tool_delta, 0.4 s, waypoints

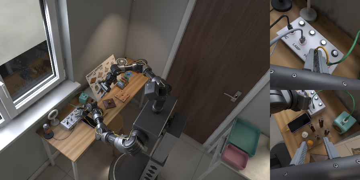R -82 1549 1223, -42 84 -34, -63 1 78, 45. L -270 1675 1062, -65 76 1, 2 0 100, 9. Base. Camera 1744, 12 76 64, 99 -15 0

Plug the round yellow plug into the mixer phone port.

R500501501500500500500 L497500506500499500496 B500500500
